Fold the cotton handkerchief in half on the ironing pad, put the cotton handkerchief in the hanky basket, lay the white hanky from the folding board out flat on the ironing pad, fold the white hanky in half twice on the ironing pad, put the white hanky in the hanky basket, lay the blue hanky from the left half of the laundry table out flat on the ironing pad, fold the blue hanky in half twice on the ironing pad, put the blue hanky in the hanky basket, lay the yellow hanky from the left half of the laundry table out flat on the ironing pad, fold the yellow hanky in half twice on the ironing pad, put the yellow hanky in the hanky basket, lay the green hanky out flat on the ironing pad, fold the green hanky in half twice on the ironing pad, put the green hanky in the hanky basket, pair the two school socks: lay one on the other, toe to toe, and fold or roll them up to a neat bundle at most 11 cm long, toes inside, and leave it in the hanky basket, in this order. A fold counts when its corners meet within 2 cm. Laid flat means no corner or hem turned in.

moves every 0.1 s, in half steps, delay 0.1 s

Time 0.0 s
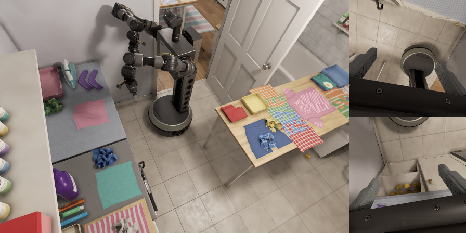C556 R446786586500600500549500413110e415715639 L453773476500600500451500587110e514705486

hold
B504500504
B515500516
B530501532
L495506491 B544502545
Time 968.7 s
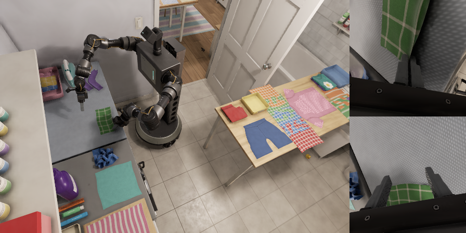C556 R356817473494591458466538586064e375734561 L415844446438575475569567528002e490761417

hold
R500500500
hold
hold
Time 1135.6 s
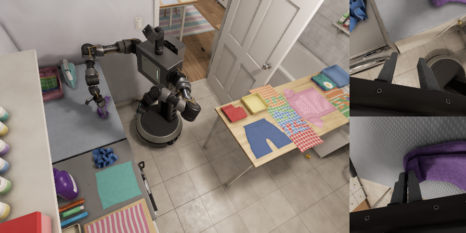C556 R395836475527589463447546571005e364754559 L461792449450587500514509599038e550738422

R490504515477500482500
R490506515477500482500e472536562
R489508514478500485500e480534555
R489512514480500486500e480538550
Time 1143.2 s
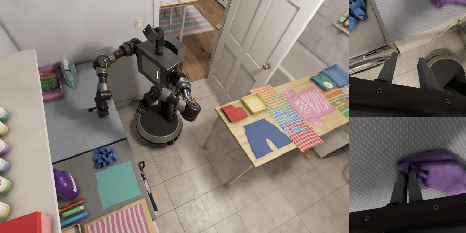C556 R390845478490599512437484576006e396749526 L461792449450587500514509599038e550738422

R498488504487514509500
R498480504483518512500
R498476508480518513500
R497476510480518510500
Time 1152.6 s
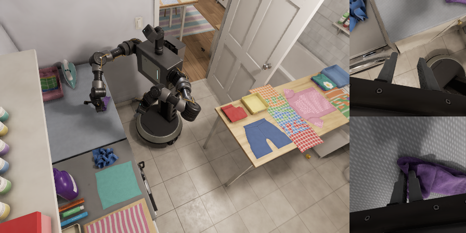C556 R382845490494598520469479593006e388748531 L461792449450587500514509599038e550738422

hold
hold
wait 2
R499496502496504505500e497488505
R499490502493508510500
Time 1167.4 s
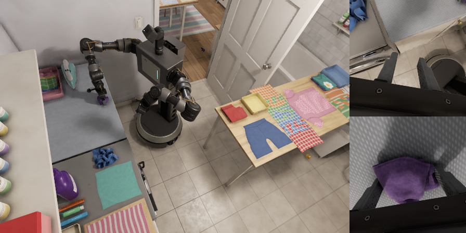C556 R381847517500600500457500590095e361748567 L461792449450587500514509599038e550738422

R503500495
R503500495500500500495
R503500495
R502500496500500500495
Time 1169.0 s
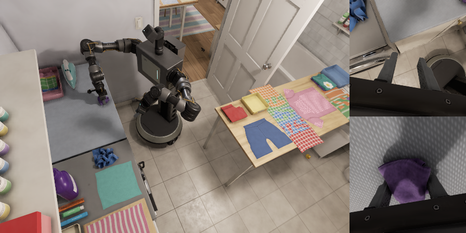C556 R383847515500600500457500590055e362748564 L461792449450587500514509599038e550738422

hold
R499500502500500500497
hold
R500500500
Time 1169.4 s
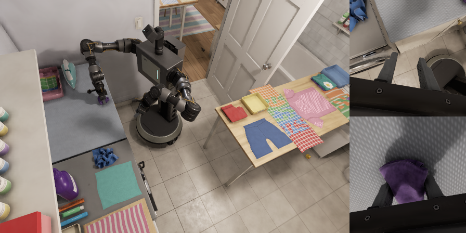C556 R383847515500600500457500590047e362748564 L461792449450587500514509599038e550738422

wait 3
R500500500500500500495
hold
R500500500500500500495
R500500500500500500497
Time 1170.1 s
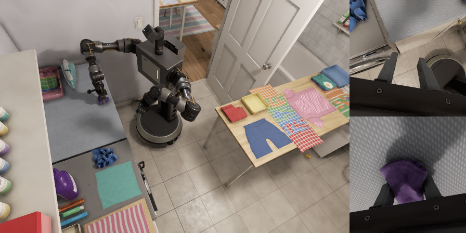C556 R383847515500600500457500590043e362748564 L461792449450587500514509599038e550738422

hold
hold
R500500500500500500495
hold
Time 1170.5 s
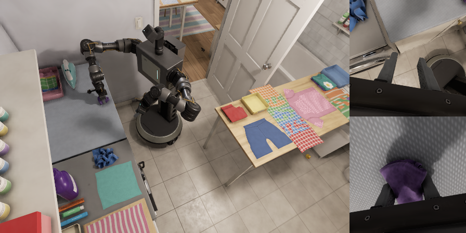C556 R383847514500600500457500590036e363748564 L461792449450587500514509599038e550738422

R500500500500500500495
hold
R499500502500500500497
hold
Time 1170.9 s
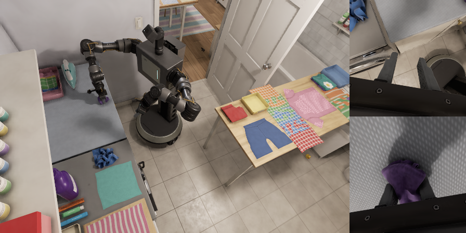C556 R383847514500600500457500590029e362748564 L461792449450587500514509599038e550738422

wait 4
R502502501500500500504
hold
R500500500
R500500500500500500497
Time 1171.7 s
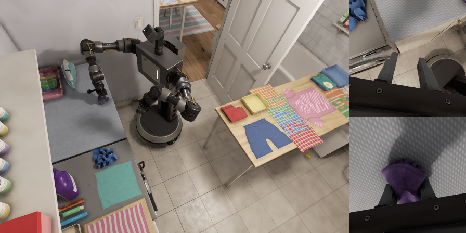C556 R383847515500600500457500590033e362748564 L461792449450587500514509599038e550738422

hold
R500500500500500500497
hold
hold
R500494500
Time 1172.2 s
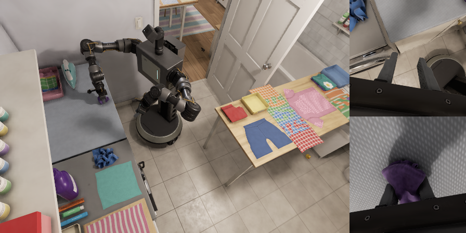C556 R383847515500600500457500590030e362748564 L461792449450587500514509599038e550738422

R498486499
R498478499
R497474501
R497470501
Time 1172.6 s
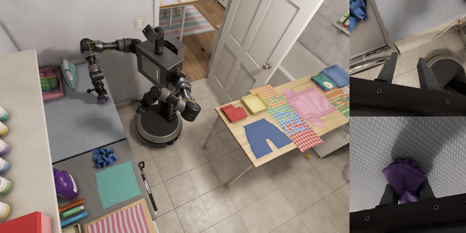C556 R382844514500600500457500590030e363747565 L461792449450587500514509599038e550738422

R497470501
R497472501e504476506
R498476499e505476504
R498482499
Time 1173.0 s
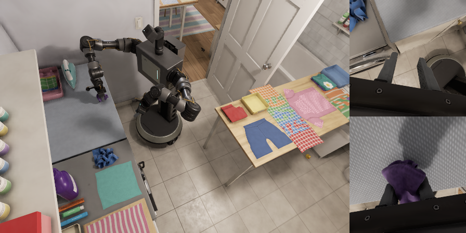C556 R382838515500600500457500590030e363743566 L461792449450587500514509599038e550738422

R500488500
hold
hold
hold
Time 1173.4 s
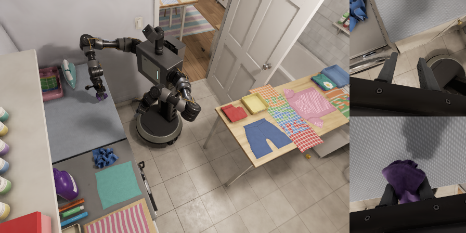C556 R382836515500600500457500590030e364740567 L461792449450587500514509599038e550738422

R491492505497500501500
R481482511494500504500
R472474517493500505500
R466470524493500505500
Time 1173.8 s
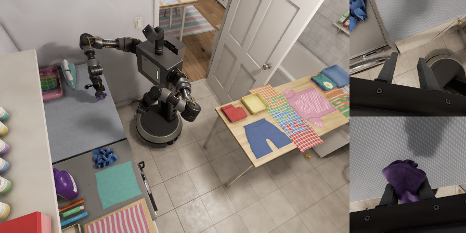C556 R379833516499600498457501590030e362738571 L461792449450587500514509599038e550738422

R464466525493500505500
R464466525491500505500
R462464524491500505500
R462466524493500505500
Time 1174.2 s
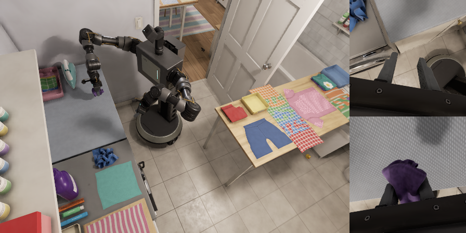C556 R373827520495600493457504590030e360736580 L461792449450587500514509599038e550738422

R463466522493500505500
R463468522493502505500
R465468521493500505500
R470472521493500505495
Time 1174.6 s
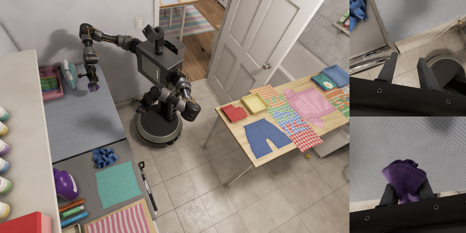C556 R365820525492599487457508590030e359733590 L461792449450587500514509599038e550738422

R477478515494500504500
R484486510e502488523
R492492503e503490508
hold
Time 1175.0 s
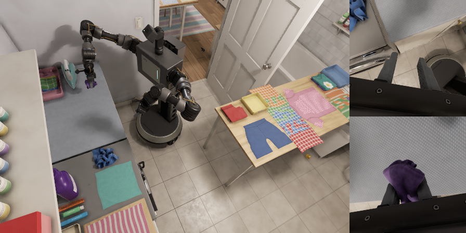C556 R360816528489598483456510589026e359731598 L461792449450587500514509599038e550738422

R500500500
hold
hold
hold
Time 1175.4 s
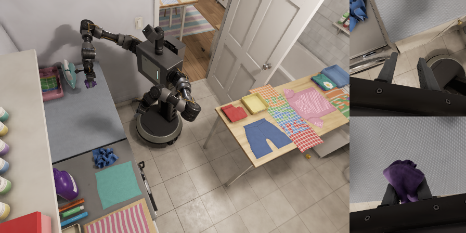C556 R359815528489598484456510589026e359731598 L461792449450587500514509599038e550738422

hold
hold
hold
B502500501
B504500502
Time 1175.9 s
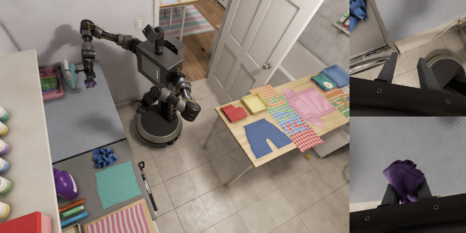C556 R359815528489598483456510589026e359731598 L461792449450587500514509599038e550738422

B506500503
B507500503
B508500504
B508500505
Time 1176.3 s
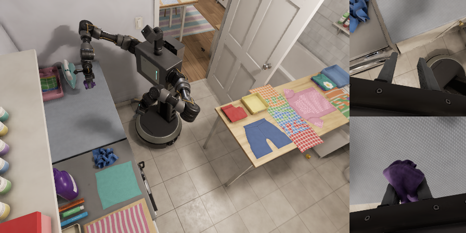C556 R358816526489598484456510589026e357731596 L460792447450587499514509599038e549738421

B509500505
B510500504
B510500504
B510500505
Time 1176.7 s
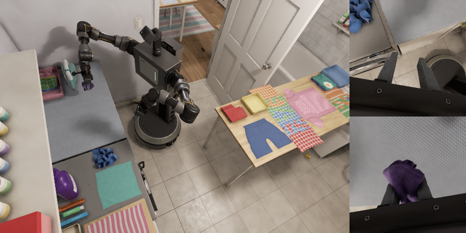C556 R356815521489598483455510589026e354731591 L458792443450587499513509599038e548738418

B510500505
B510500504
B509500503
B508500503
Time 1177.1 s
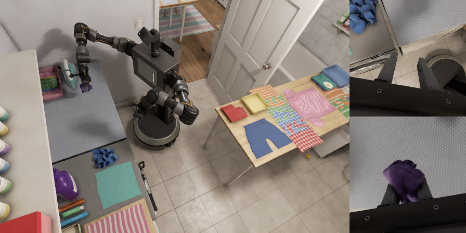C556 R353815516490598483454510588026e351731586 L457792440450587498512509599038e547738416

B507500503
B506500502
B505500501
B504500500
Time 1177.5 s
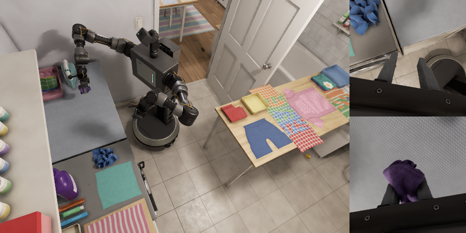C556 R352816513490598483453510588026e349731582 L456792437450587498511509599038e546738414

hold
hold
B501500500
B503500501
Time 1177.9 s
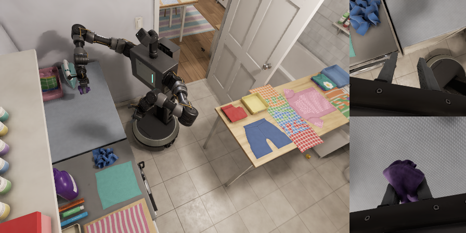C556 R351816512490598483453510588026e348731581 L456792437450587498511509599038e546738413

B505500502
B506500502
B507500503
B508500504
